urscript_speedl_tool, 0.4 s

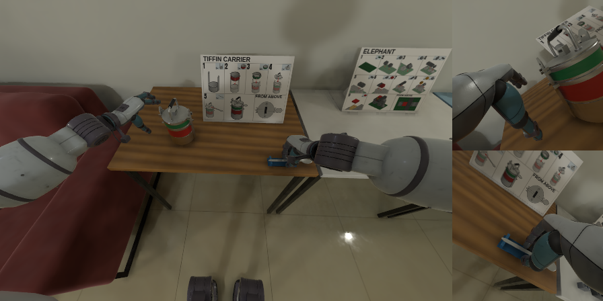R 257 531 338, 0 100 1, 2 -1 100, 20, tips 22 38 153, 30 78 155, 6 78 154. L -339 466 536, 19 82 54, -26 57 -78, 119, tips 22 14 151, 29 -128 154, 5 -130 155. Base. Head 3 54. Camera 559, 0 81 59, 100 0 0

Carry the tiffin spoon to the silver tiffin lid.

speedl(in_tool([0.000, 0.002, -0.003, -0.09, 0.00, -0.02]), a=5) # right
rq_move(213) # right
set_thumb([0.000, 0.000, 0.000]) # right
set_index([0.000, 0.000, 0.000]) # right
set_middle([0.000, 0.000, 0.000]) # right
speedl(in_tool([0.000, 0.000, 0.000, 0.00, 0.00, 0.00]), a=5) # left
rq_move(0) # left
set_thumb([0.000, 0.000, 0.000]) # left
set_index([0.000, 0.000, 0.000]) # left
set_middle([0.000, 0.000, 0.000]) # left
set_base([0.000, 0.000, 0.000])
set_head([0.00, 0.00])
